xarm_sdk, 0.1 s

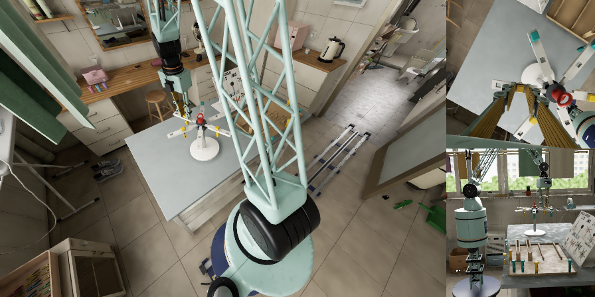R 695 -86 1102, 1 -1 -100, -92 -39 -1, 33. Base. Camera 39 163 1643, 48 -38 -79, -62 -78 0
arm.set_servo_cartesian([695.1, -86.4, 1102.5, -179.6, -0.9, -67.2])
arm.set_gripper_position(158)
base.move(0.0, 0.0, 0.0)

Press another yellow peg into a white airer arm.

arm.set_servo_cartesian([694.9, -86.6, 1102.1, -179.5, -0.9, -67.1])
arm.set_gripper_position(159)
base.move(0.0, 0.1, 0.0)
